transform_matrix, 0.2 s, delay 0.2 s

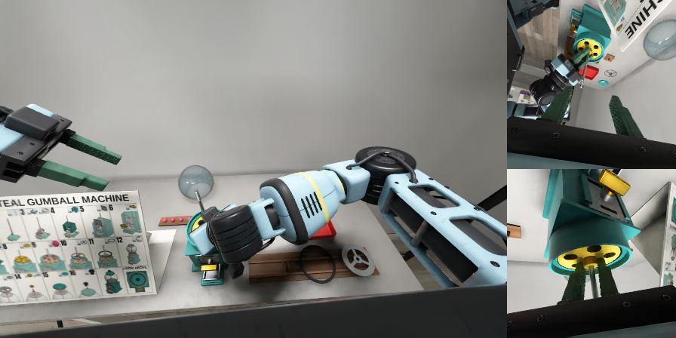R 362 96 157, 52 42 -75, -62 78 0, 20. L 359 238 372, 11 -66 -74, 99 17 0, 59. Base. Camera 116 -7 575, 74 -6 -67, -8 -100 0
right matrix: -0.583 -0.624 0.520 0.362 -0.466 0.781 0.415 0.096 -0.665 0.000 -0.747 0.157; gripper: 0.020
left matrix: -0.125 0.986 0.113 0.359 0.732 0.169 -0.660 0.238 -0.669 0.000 -0.743 0.372; gripper: 0.059
base: 0.000 0.000 0.000

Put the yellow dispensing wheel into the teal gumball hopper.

right matrix: -0.583 -0.624 0.520 0.362 -0.466 0.781 0.416 0.096 -0.665 0.000 -0.746 0.148; gripper: 0.000
left matrix: -0.126 0.986 0.114 0.359 0.733 0.170 -0.658 0.238 -0.668 0.000 -0.744 0.372
